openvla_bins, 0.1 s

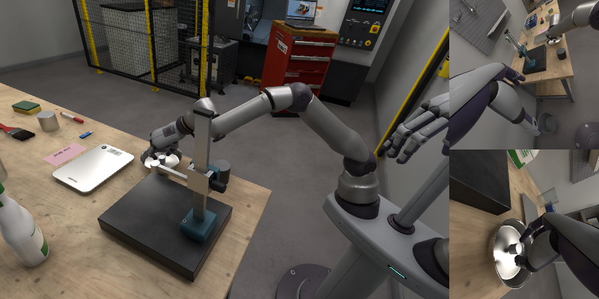R -232 17 864, -32 49 81, -89 14 -43, 10, tips 17 27 136, 25 75 137, 5 33 88, -11 29 79. L 387 -1 465, -9 80 59, 99 3 12, 106, tips 17 12 136, 28 -115 137, 6 -116 138, -18 -116 134. Camera 1496, 9 -80 -59

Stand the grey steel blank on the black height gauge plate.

131 119 121 128 128 128 59 128 123 128 128 134 128 128 129 131 128 129 130 128 128 128 128 128 128 255 128 128 128 128 128 128 128 128 128 128 128 128
